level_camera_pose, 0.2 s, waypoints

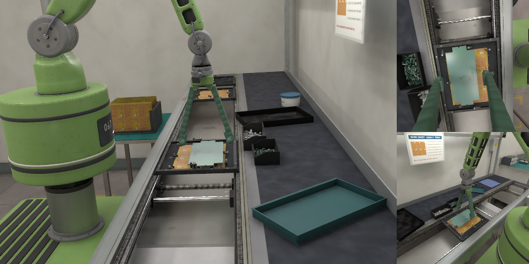R -2 426 1320, 0 100 0, -100 0 6, 132. Camera 479, -2 29 96, 100 7 0
R499606580500600500400500506132

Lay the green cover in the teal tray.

hold
